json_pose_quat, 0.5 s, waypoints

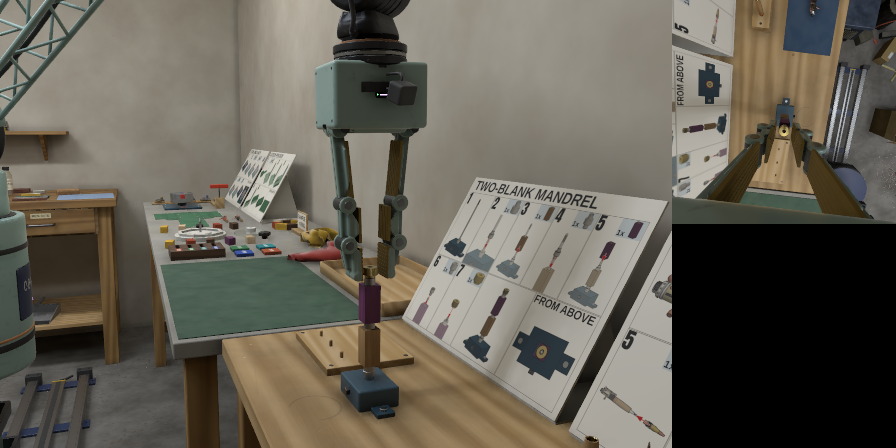R 668 -781 189, 1 -1 -100, -100 1 -1, 30. Camera 394 -1458 346, 32 94 -15, 95 -32 0
{"arm": {"position": [0.668, -0.781, 0.189], "rotation": [0.001, -0.705, 0.709, -0.006], "gripper": 0.030}}

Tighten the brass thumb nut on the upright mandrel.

{"arm": {"rotation": [0.005, -0.906, 0.423, -0.004]}}
